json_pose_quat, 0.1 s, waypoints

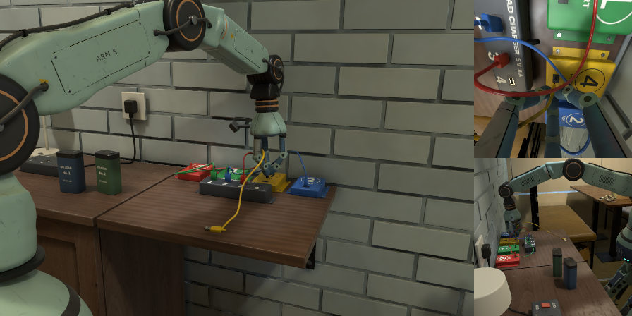R 588 -261 855, -9 -9 -99, 83 -56 -2, 0, tips 0 -10 146, 7 6 146, -3 2 145. Base. Camera -418 -411 1159, 94 22 -26, 23 -97 1
{"arm": {"position": [0.588, -0.261, 0.855], "rotation": [0.020, 0.881, 0.468, -0.061], "gripper": 0.000, "thumb": [0.000, -0.010, 0.146], "index": [0.007, 0.006, 0.146], "middle": [-0.003, 0.002, 0.145]}, "base": [0.000, 0.000, 0.000]}

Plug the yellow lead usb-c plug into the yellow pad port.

{"arm": {"position": [0.590, -0.260, 0.851], "thumb": [0.000, -0.004, 0.143], "index": [0.000, 0.000, 0.142], "middle": [0.001, -0.001, 0.142]}, "base": [-0.001, 0.000, 0.000]}
